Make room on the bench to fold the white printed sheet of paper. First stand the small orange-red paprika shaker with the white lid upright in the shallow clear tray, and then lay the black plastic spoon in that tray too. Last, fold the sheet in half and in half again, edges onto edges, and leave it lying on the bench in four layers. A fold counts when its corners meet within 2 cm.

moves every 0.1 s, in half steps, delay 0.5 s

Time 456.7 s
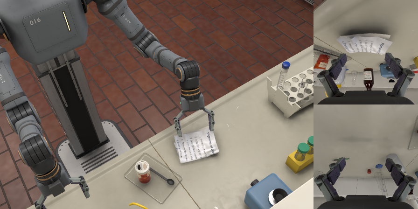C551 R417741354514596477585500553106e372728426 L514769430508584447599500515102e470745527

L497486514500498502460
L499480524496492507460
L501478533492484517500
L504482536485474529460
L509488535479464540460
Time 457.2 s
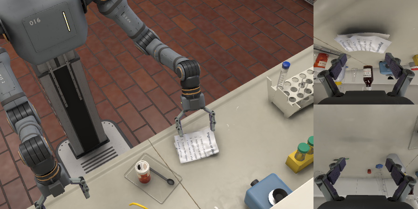C551 R417742354514596477585500553106e372728426 L515769430509582443599500516102e471745530

L511494533475458548460
L513496534474454553471
L513496532474452553500
L515498532474452553500
L513498532474454552500
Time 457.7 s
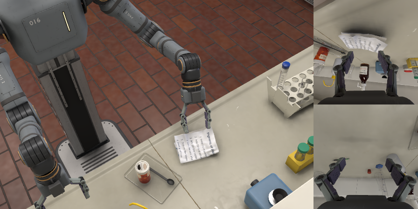C551 R417742354514596477585500553106e372728426 L515765436506580440596512526063e475742538

L513498532474454552500
L515498532474454552500
L515498532474452553500
L515500532474456550500
L512506529474462541500
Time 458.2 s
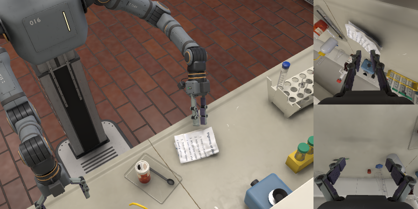C551 R417742354514596477585500553106e372728426 L519765443501567426567555550026e483729559

L507518522473474527500
L505528515473486512500
L500534508477494501500
L500534502481500494500
L497526493
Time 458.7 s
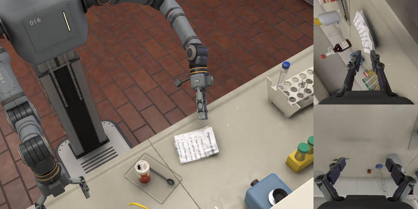C551 R417742354514596477585500553106e372728426 L522765448504554416528580553026e486719568

L497518487493502496500
L497508485
L498504489
hold
hold
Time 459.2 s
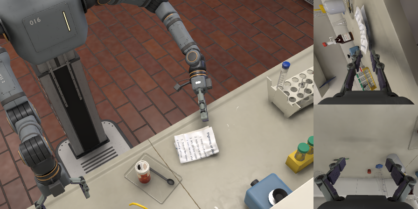C551 R417742354514596477585500553106e372728426 L523772451508540409518590540026e481723571

hold
L497498497
L498498491
L499498485
L500496484
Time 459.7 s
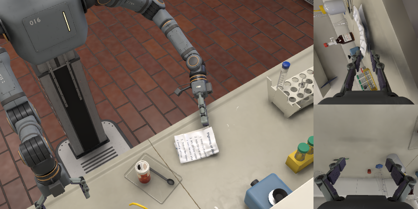C551 R417742354514596477585500553106e372728426 L523774448508538408519590538026e477730567

L500496482
L500496482
L500496484
L499498485
L501498486
L499498485
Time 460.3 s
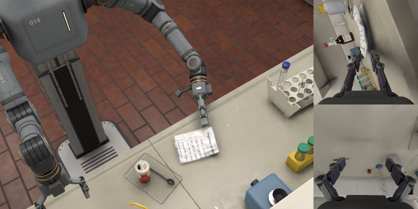C551 R417742354514596477585500553106e372728426 L523774446508538408519590538026e476732565

L499498487
L498498489
hold
L498498498
hold
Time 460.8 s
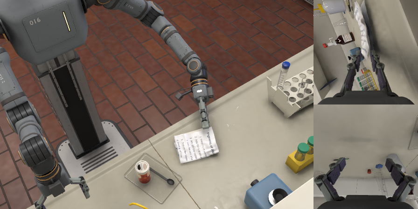C551 R417742354514596477585500553106e372728426 L524774442508538408519590538026e475735561

hold
hold
L496498499
L497498497
L495498493
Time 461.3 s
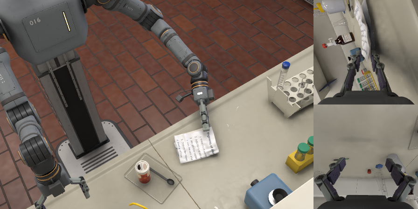C551 R417742354514596477585500553106e372728426 L524774440508538408519590538026e474737559

L495498493500500498495
L497500495
L498502500500500500490
L499504504
L499504504500500500494
L499504504
L499504504500500500497
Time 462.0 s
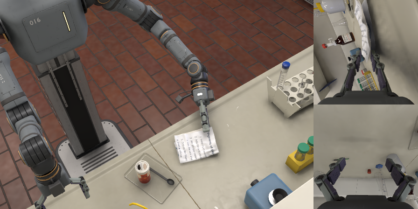C551 R417742354514596477585500553106e372728426 L524774439508538408519590539023e474738557

L499504504500500500497
L499504504
L500506502500500500495
L500506502
hold
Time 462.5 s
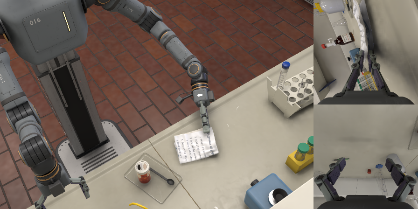C551 R417742354514596477585500553106e372728426 L524776439508538408519590539009e473738557

hold
hold
hold
L496490499502500500500
L497482497505498503500
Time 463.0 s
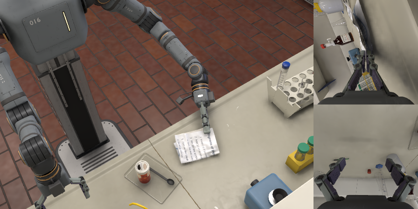C551 R417742354514596477585500553106e372728426 L525777439508538408519590539002e473739556

L497466493513498507500
L498454489520494511500
L499444485526490514500
L497440485529484517500
L498436483534474520500
L498430483540462523500
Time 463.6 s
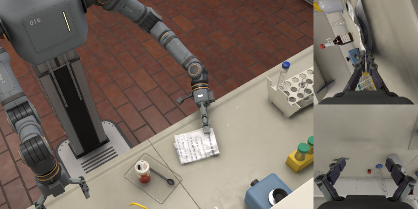C551 R417742354514596477585500553106e372728426 L525775439508541409517589541001e474738557

L502426482546452525500
L507424485549448527500
L515422487552448526500
L519424490553452526500
L518430494553466520500
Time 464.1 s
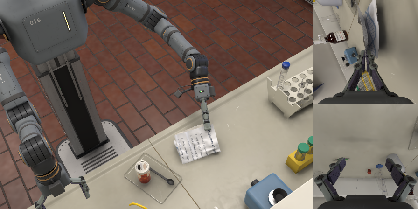C551 R417742354514596477585500553106e372728426 L524765436511558419503581559001e479735554

L513440495548482513500
L507456497538508503500
L502472498528532492500
L500486500522554484500
L498494502517566479500
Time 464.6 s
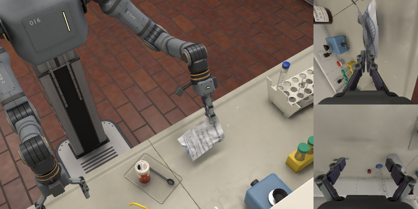C551 R417742354514596477585500553106e372728426 L528750433521585451465553577001e480738528

L498498502515572479500
L498500502515574477500
L498500502515574477500
L498498502514574476500
L498498502514574476500
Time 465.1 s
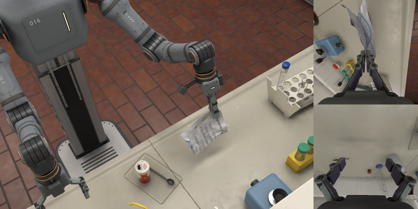C551 R417742354514596477585500553106e372728426 L530742432518594471479533592001e481732507

L498498502513574478500
L498498502515572479500
L498498502513570478500
L498496502514570476500
L498496502514570476500
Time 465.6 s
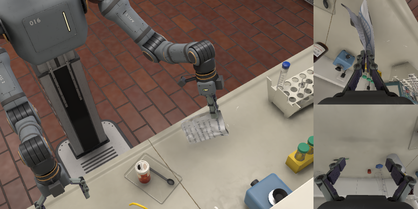C551 R417742353514596477585500553106e372728426 L530742432518594471534521591001e481732506

L498496502514572476500
L498498502515574477500
L498498502515574477500
L498498502515574477500
L498498502513572478500
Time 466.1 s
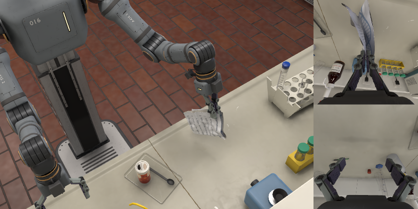C551 R417742354514596477585500553106e372728426 L530742432518594471578504563001e481732506

L498498502513570478500
L498498502513570478500
L498498502513572478500
L498498502514574476500
L498498502514574476500
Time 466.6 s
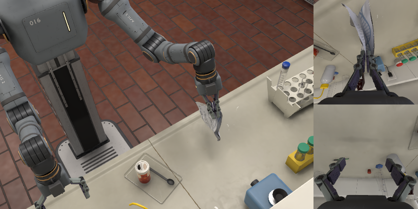C551 R417742354514596477585500553106e372728426 L530742432518594471598483508001e480732506

L497496503514574476500
L498498502514572476500
L495500495507568477500
L491506486499562479500
L483512474486552482500
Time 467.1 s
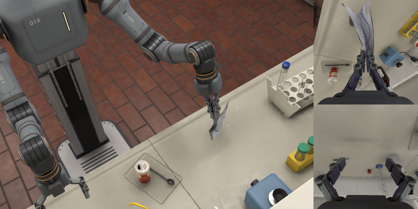C551 R417742354514596477585500553106e372728426 L530743432518594471588471461001e481732506

L477516464475544484500
L473518457466538488500
L471518457463532490500
L474514461467526493500
L481510473477518495500
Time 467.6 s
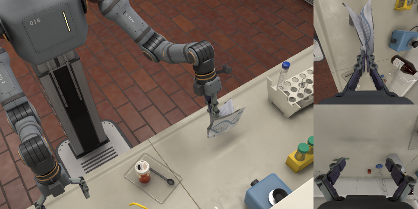C551 R417742354514596477585500553106e372728426 L529744430518592465549461422001e480733508

L489504485486510497500
hold
hold
hold
hold
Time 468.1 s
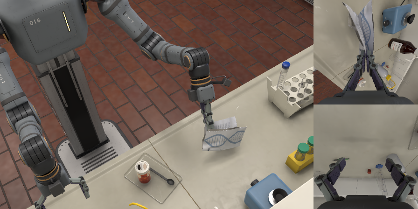C551 R417742354514596477585500553106e372728426 L524747422514581444529442424001e478738515

L497504505496500499500
L495510511494502499500
L494520519489502495500
L492528527485504495500
L491536533481504494500
L490538535481504494500
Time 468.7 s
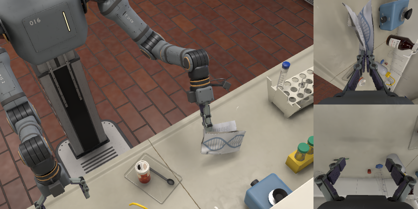C551 R417742354514596477585500553106e372728426 L523748420513579440526439426001e477739517

L490540537483502494500
L490538537483502494500
L489540539484500496500
L489538539486500497500
L490538537488500499500
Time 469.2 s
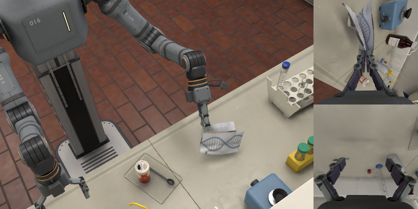C551 R417742354514596477585500553106e372728426 L522755425515572432523430432001e477741532

L493536533490498500500
L494536527491496502500
L494536525492494506500
L493536521494494509500
L494536519495492511500
